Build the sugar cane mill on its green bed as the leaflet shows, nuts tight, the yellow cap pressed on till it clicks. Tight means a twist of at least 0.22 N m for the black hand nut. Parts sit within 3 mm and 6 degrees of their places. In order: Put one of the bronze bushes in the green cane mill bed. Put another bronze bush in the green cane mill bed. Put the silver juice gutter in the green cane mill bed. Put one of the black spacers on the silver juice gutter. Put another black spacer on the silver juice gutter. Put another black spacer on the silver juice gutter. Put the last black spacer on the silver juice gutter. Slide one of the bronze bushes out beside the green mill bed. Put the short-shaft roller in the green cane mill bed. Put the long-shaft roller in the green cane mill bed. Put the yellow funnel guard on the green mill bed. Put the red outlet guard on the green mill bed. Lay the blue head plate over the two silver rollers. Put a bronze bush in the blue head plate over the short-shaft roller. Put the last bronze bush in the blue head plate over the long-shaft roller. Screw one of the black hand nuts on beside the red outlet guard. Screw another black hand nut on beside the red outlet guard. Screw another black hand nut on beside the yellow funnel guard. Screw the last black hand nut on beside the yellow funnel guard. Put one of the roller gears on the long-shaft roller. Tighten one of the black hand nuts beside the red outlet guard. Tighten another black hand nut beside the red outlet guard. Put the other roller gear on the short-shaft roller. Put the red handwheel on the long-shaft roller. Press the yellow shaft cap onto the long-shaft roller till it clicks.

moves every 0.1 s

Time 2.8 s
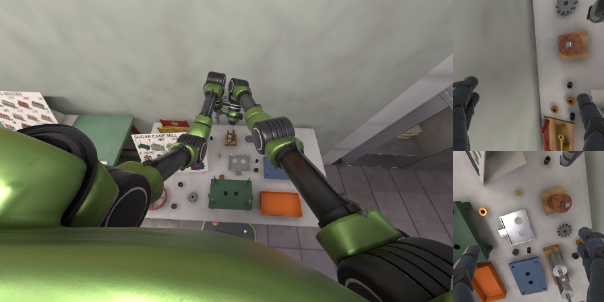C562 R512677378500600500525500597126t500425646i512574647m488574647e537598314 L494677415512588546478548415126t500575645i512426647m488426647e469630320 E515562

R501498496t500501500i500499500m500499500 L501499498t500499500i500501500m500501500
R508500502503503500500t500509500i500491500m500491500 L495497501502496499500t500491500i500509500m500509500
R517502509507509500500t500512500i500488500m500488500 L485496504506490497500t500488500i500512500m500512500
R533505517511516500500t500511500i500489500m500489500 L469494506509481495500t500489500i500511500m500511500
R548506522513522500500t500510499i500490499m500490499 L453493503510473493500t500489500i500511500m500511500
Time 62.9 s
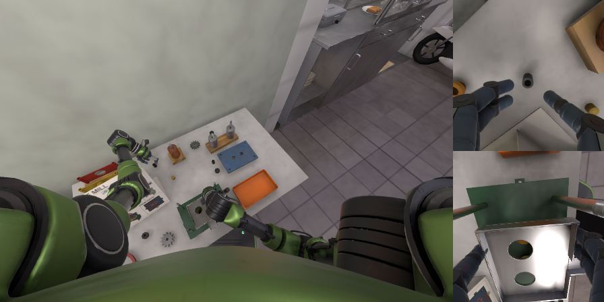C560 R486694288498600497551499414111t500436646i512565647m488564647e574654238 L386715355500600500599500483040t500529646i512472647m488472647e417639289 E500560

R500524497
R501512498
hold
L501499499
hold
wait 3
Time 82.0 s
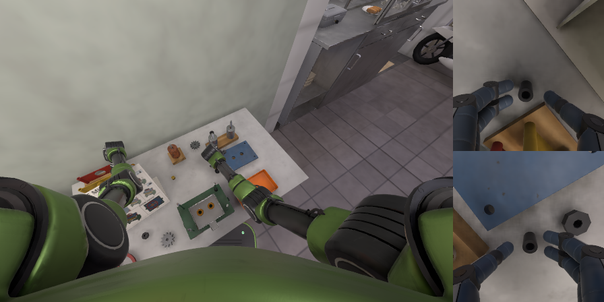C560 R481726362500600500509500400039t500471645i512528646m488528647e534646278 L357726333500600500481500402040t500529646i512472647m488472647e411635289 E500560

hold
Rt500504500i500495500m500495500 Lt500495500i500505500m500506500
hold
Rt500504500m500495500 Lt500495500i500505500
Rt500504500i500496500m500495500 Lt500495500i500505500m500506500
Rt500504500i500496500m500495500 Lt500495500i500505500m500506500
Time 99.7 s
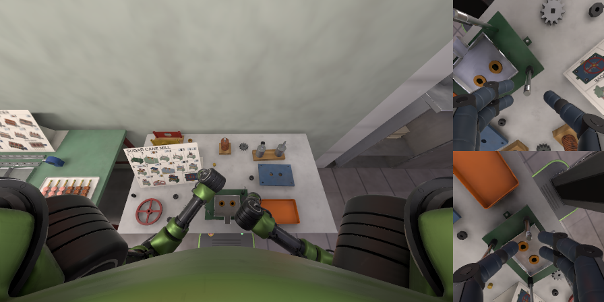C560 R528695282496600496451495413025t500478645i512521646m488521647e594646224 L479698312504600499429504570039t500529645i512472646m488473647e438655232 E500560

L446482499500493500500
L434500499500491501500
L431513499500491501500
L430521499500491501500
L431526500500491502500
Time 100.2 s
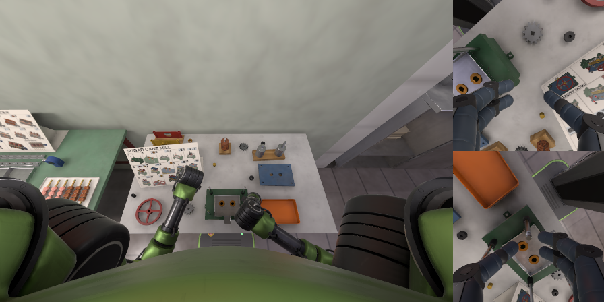C560 R528695282496600496451495413025t500478645i512521646m488521647e594646224 L458696312505600498422505563040t500529645i512472646m488473647e440652221 E500560

L431527500501491502500
L431528500501491502500
L431528499501491502500
L431528499501491502500
L431528500501491502500
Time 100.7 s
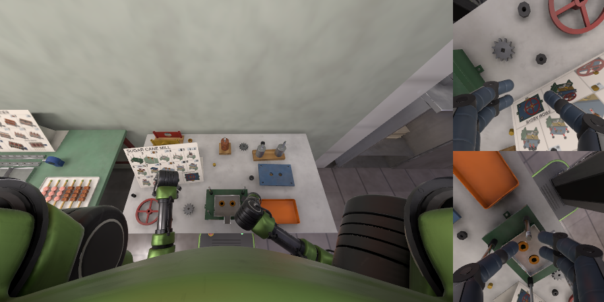C560 R528695282496600496451495413025t500478645i512521646m488521647e594646224 L427708312504600499414504552040t500529645i512472646m488473647e451652218 E500560

L431528500501491502500
L430528500500491502500
L430528500500491502500
L430528500500491502500
L430528500500491502500
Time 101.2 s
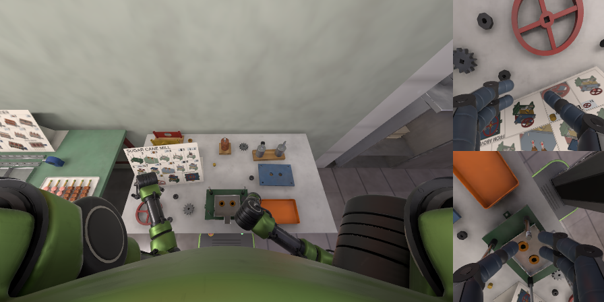C560 R528695282496600496451495413025t500478645i512521646m488521647e594646224 L400719312503600500409503541040t500529645i512472646m488473647e456654230 E500560

L431528500501491502500
L431527500500491502500
L431527500500491502500
L431527500500491502500
L431527500500491501500
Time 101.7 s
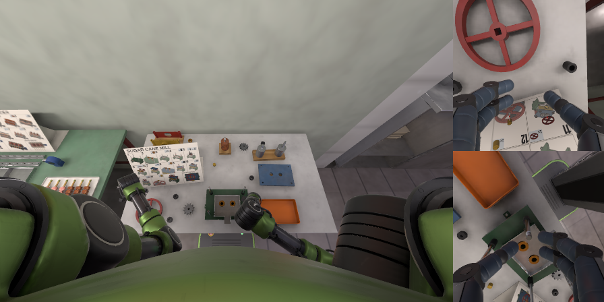C560 R528695282496600496451495413025t500478645i512521646m488521647e594646224 L372730312502600500404501529040t500529645i512472646m488473647e447656246 E500560

L437524500500491501500
L448520500500493501500
L464513500500495502500
L481507500
L492502499
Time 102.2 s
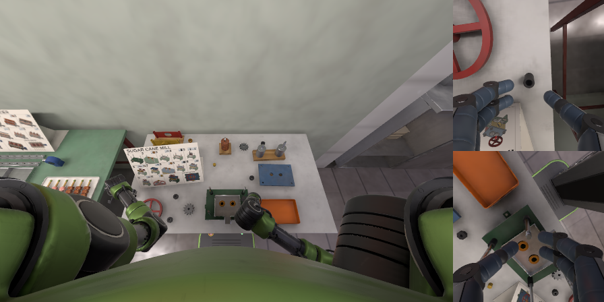C560 R528695282496600496451495413025t500478645i512521646m488521647e595646223 L353738312501600500402501520040t500529645i512472646m488473647e433654257 E500560

L499500499
hold
hold
L500509500
L501518500
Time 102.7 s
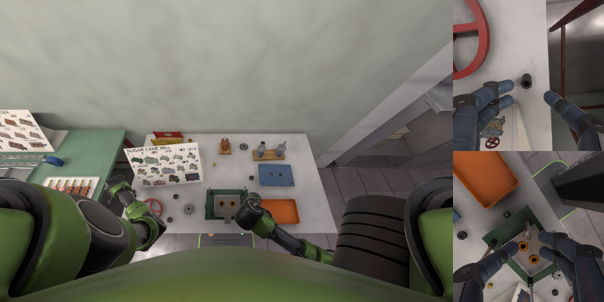C560 R528695282496600496451495413025t500478645i512521646m488521647e595646223 L352739312500600500402500520040t500529645i512472646m488473647e433654257 E500560

L501523500
L501523500
L501518500
L501513499
L501507499501500500500
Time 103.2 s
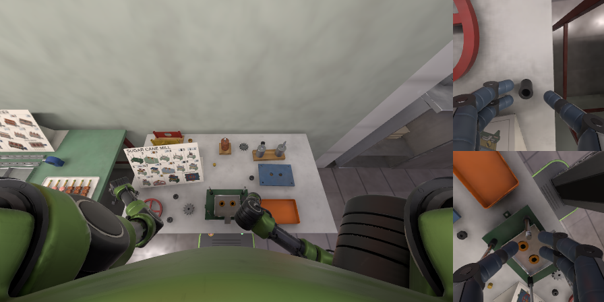C560 R528695282496600496451495413025t500478645i512521646m488521647e595646223 L352747312500600500402500520040t500529645i512472646m488473647e430653260 E500560

hold
L500501499
hold
hold
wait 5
Lt500496500i500505500m500506500
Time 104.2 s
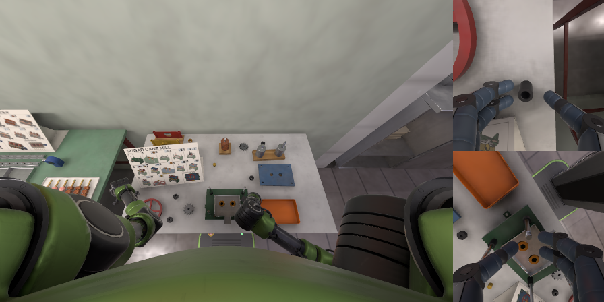C560 R528695282496600496451495413025t500478645i512521646m488521647e595646223 L352748312500600501402500520039t500529645i512472646m488473647e429653260 E500560

L501499499
Lt500496500
Lt500496500i500505500m500506500
Lt500496500i500505500m500506500
L500499499t500496500m500506500
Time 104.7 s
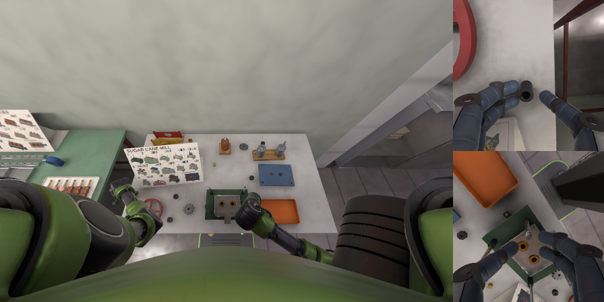C560 R528695282496600496451495413025t500478645i512521646m488521647e595646223 L352748312500600501402500520026t500523645i512479646m488481647e429653260 E500560

Lt500496500i500505500m500506499
Lt500496500i500505500m500506499
Lt500496500m500505500
Lt500496500i500505500m500504500
Lt500496500i500505500m500504500
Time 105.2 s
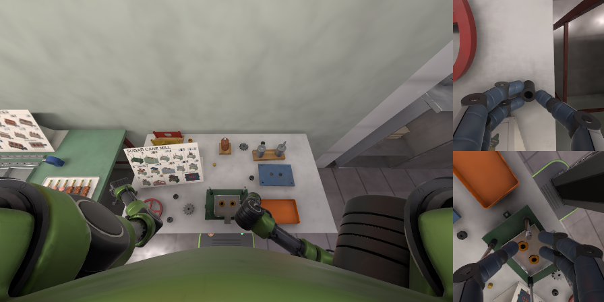C560 R528695282496600496451495413025t500478645i512521646m488521647e595646223 L352748312500600501402500520014t500518645i512485646m488488647e429653260 E500560

Lt500498500i500505500m500505500
Lt500499500i500501500m500501500
Lt500495498i500503498m500503498
Lt500491496i500506497m500505497
Lt500489495i500508496m500507496
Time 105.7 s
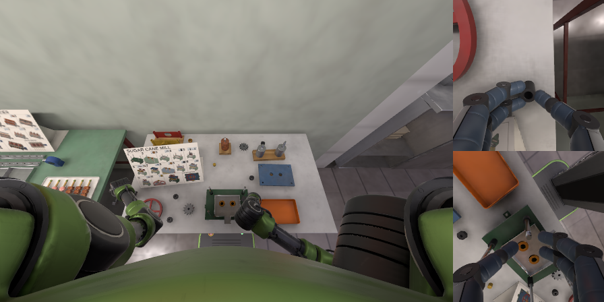C560 R528695282496600496451495413025t500478645i512521646m488521647e595646223 L352748312500600501402500520010t500516645i512487646m488490646e429653260 E500560

Lt500490496m500507497
hold
hold
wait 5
L501493499
L501482499
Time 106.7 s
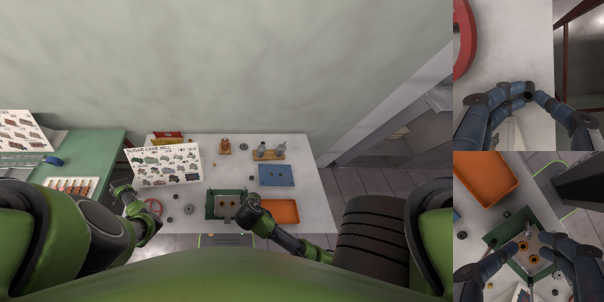C560 R528695282496600496451495413025t500478645i512521646m488521647e595646223 L352747312500600501402500520009t500515644i512488646m488490646e429653260 E500560

L501473499
L501469499
L501474499
L501484499
hold
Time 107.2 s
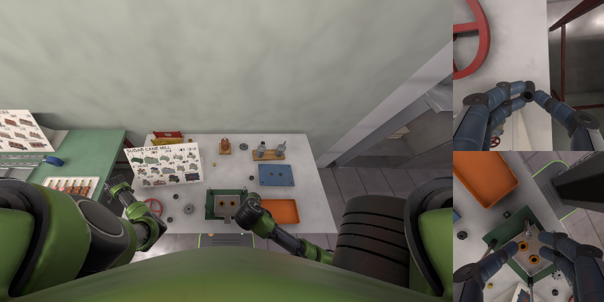C560 R528695282496600496451495413025t500478645i512521646m488521647e595646224 L352738312500600501402500520009t500515644i512488646m488490646e433654257 E500560

hold
hold
L512495506500501500500
L525491514500503500500
L541486522500506500500
L552482527500507500500
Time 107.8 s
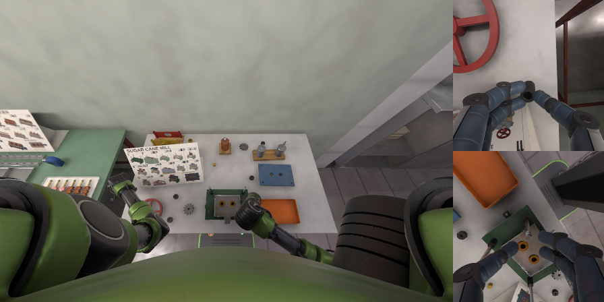C560 R528695282497600496451495413025t500478645i512521646m488521647e595646223 L358736315500600501403500522009t500515644i512488646m488490646e437655255 E500560

L559479528500508499500
L563478527500508499500
L565479524500509499500
L566479521500509499500
L567478517500509499500
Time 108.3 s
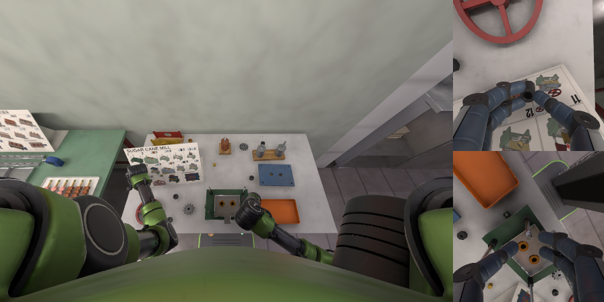C560 R528695282496600496451495413025t500478645i512521646m488521647e594646223 L383727326500600500406500534009t500515644i512488646m488490646e445656249 E500560

L568478513500509498500
L569477509500509498500
L569477506500510498500
L569477501500510499500
L569477496500510499500
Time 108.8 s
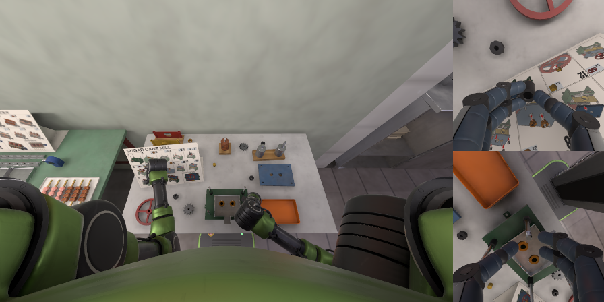C560 R528695282496600496451495413025t500478645i512521646m488521647e594646223 L410718331501600500411501546009t500515644i512488646m488490646e449656240 E500560

L568476491500510498500
L567475488500510498500
L566475483500510498500
L565475479499511498500
L563474474499511498500
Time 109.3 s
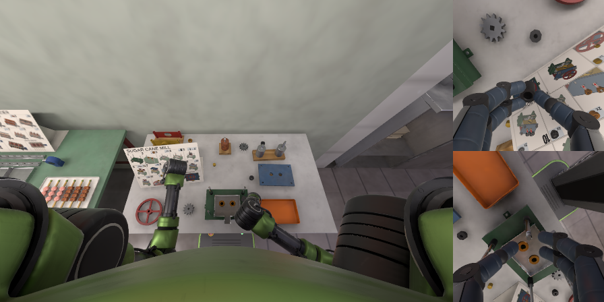C560 R528695282496600496451495413025t500478645i512521646m488521647e594646224 L438708326501600500418501558009t500515644i512488646m488490646e447655230 E500560

L560474470499511498500
L557473465499511499500
L555473462500512498500
L552473457499512498500
L548474453499513498500
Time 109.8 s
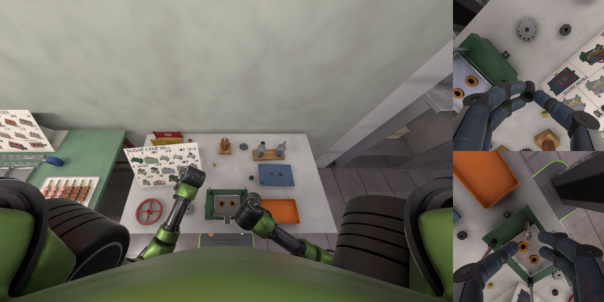C560 R528695282496600496451495413025t500478645i512521646m488521647e594646224 L461697313502600499429502570009t500515644i512488646m488490646e438653222 E500560

L544476448499513499500
L540479444499514499500
L535483439498514499500
L528488439498514498500t500492498m500508497
L519498449498512498500
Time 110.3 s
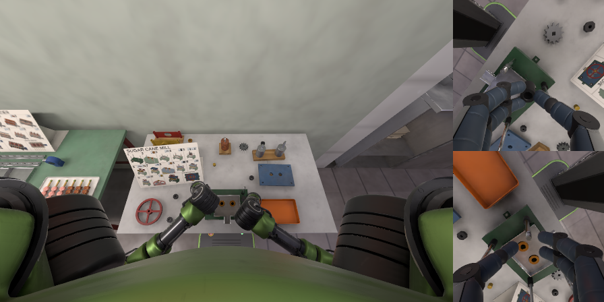C560 R528695282496600496451495413025t500478645i512521646m488521647e594646224 L476690293502600499442503581009t500515644i512488646m488490646e421649223 E500560

L511507463499508499500
L505509479
L502507490499502500500
hold
L501501499
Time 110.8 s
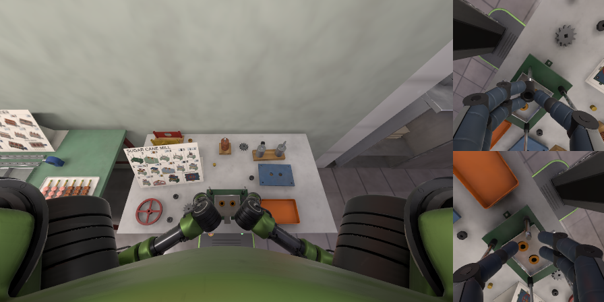C560 R528695282496600496451495413025t500478645i512521646m488521647e594646224 L480691281503600497449504586009t500515645i512488646m488490646e413647226 E500560

hold
hold
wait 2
L500500501
hold
hold
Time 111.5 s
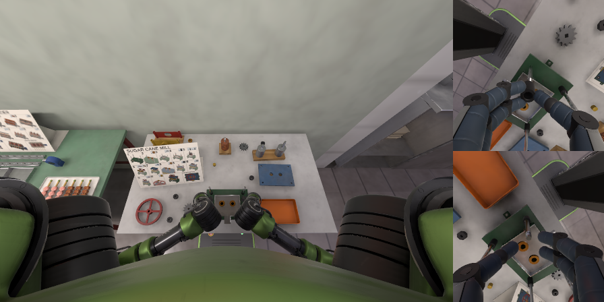C560 R528695282496600496451495413025t500478645i512521646m488521647e594646224 L480691281503600497449504586009t500515645i512488646m488490646e413647225 E500560

hold
L501502500501500500500
L501504500502500501500
L501506500
L500506500
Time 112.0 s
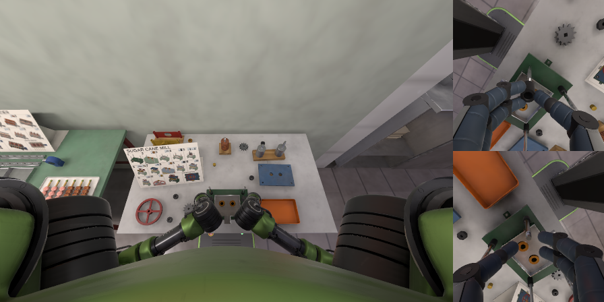C560 R528695282496600496451495413025t500478645i512521646m488521647e594646224 L481692281502600499449503586009t500515645i512488646m488490646e413647226 E500560

L500506500
L500506500
L500507500
L500508499
hold
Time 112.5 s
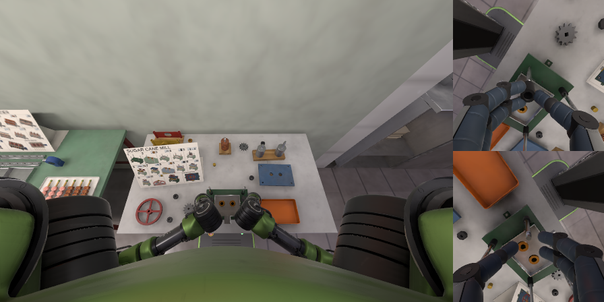C560 R528695282496600496451495413025t500478645i512521646m488521647e594646224 L481696281502600499449502586009t500515645i512488646m488490646e413647226 E500560

hold
L500501500
hold
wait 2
L500511500
L500523500
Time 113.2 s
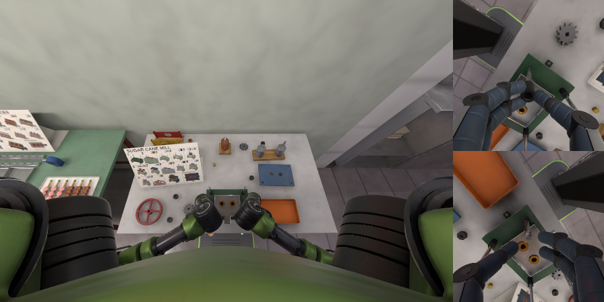C560 R528695282496600496451495413025t500478645i512521646m488521647e594646224 L481698281502600499450502586009t500515645i512488646m488490646e413647226 E500560

L500534499
L500540499
L500542499
L500543500
L500540500
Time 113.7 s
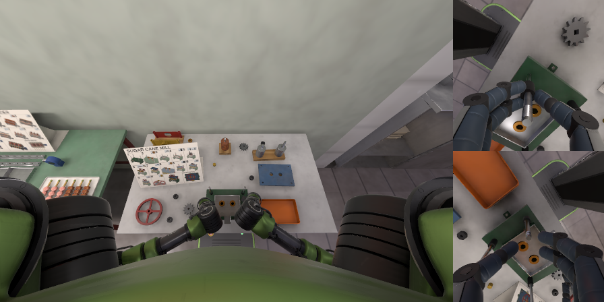C560 R528695282496600496451495413025t500478645i512521646m488521647e594646224 L481714281502600499449502586009t500515645i512488646m488490646e413647226 E500560

L500537499t500491496i500506498
L500529499
L500520499
L500511500
hold
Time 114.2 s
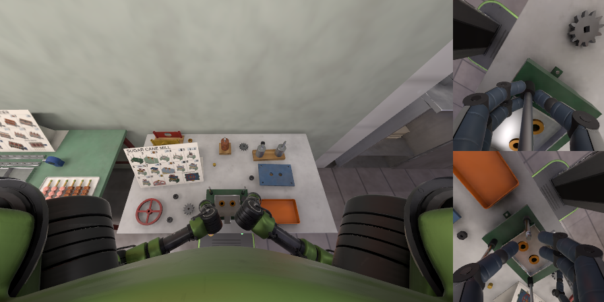C560 R528695282496600496451495413025t500478645i512521646m488521647e594646224 L481724281502600499450502586009t500515644i512488646m488490646e414648227 E500560

hold
hold
hold
R506496507500505500500t500491500i500509500m500509500 Lt500496498i500503499m500504498
R513492515500511500500t500487500i500513500m500513500 L500499500t500501500i500501500m500501500
R524492526500520500500 L500498500t500501500i500498500m500498500
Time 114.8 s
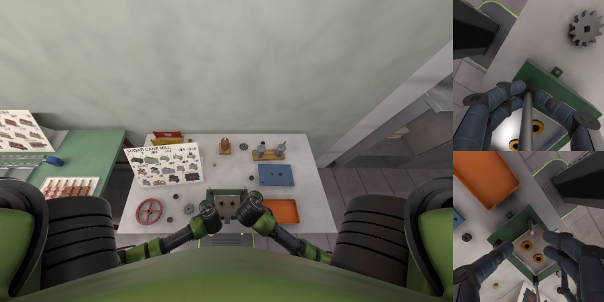C560 R530693285496600496445495417043t500469645i512529646m488530647e593646222 L481724281502600499449502586011t500516645i512488646m488490646e414648227 E500560

R534495534500526500500 Lt500502500i500497500m500497500
R543499537500531499500 Lt500503500i500496500m500496500
R549502537500532499500 L500497499t500506500i500494500m500491500
R554503533500532499500 L500488499i500494500
R558503528501532499500 L500476499t500502500
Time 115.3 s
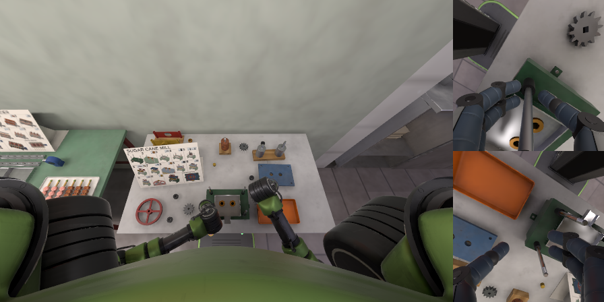C560 R548693299494600497416494447051t500465645i512534646m488534647e576649215 L481722281502600499449502586024t500522645i512481646m488481646e414648227 E500560

R560503523501531499500 L500461500t500500501
R559504517501529499500 L500451500t500500501
R550503512500524499500 L500445500
R539502507500519499500 L500445499
R524501504 L500452499i500500501
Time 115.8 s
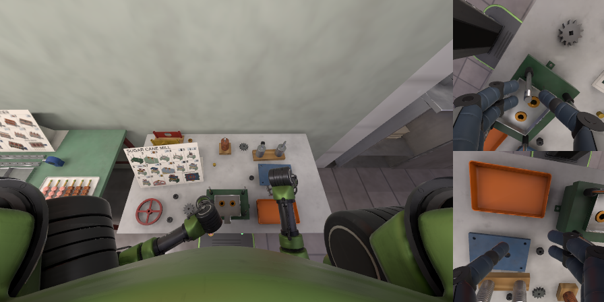C560 R569694305494600500402494479051t500465645i512534646m488534647e561651216 L481702281503600499449502586026t500522646i512479646m488479646e412647226 E500560

L500463499
R504500500500502499500 L500477500
R501500499
hold
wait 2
B500500501
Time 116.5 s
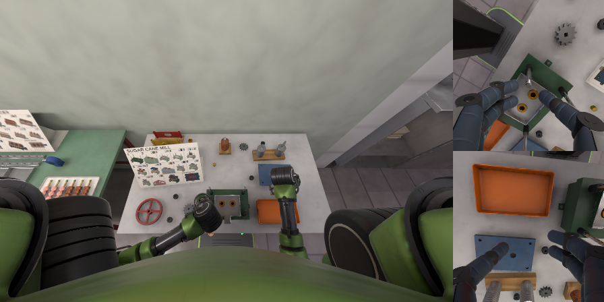C560 R570695305495600500402495482051t500465645i512534646m488534647e560652217 L480694281502600499449502586026t500522646i512479647m488479646e413647226 E500560

B499496507
B497490518
B495482532
B493475544
B492468555
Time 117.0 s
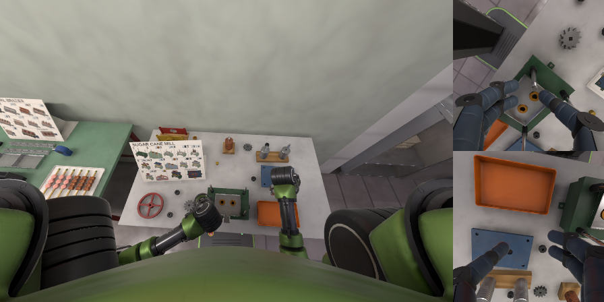C560 R571694305495600500402495482051t500465645i512534646m488534647e563652217 L481694281503600498449503586026t500522646i512479647m488479646e416647224 E500560

B490463564
B490459572
B489456577
B490455579
B490455578
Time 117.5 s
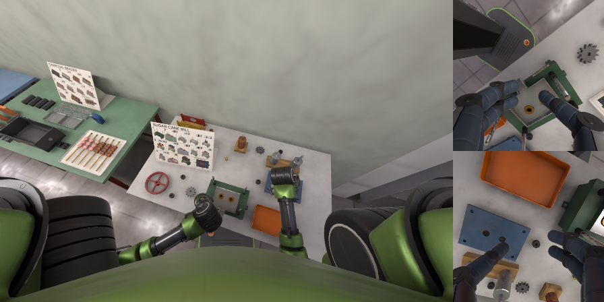C560 R571695306495600500402495482051t500465645i512534646m488534647e560652218 L481694282502600499449502586026t500522646i512479647m488479646e413647226 E500560

L501500500 B490456576
B490459571
B491464564
B492469555
B493476544
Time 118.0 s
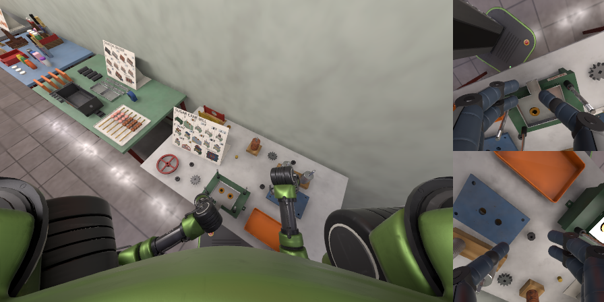C560 R570695306494600500402495482051t500465645i512534646m488534647e559652218 L480694281502600499449502586026t500522646i512479647m488479646e412647227 E500560

B495483531
B497490518
hold
hold
hold
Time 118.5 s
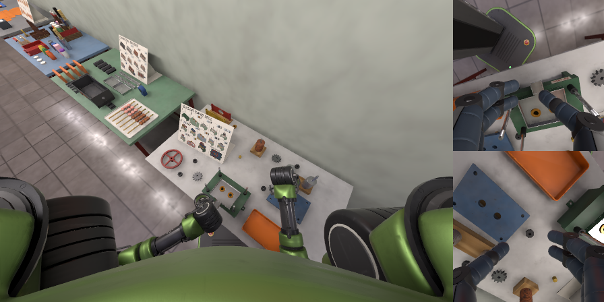C560 R570695306495600500402495482051t500465645i512534646m488534647e559652217 L480694281502600499449502586026t500522646i512479647m488479646e412647226 E500560

hold
hold
hold
R501501499 L501501499
R500506500e500506500 L500506500e500506500
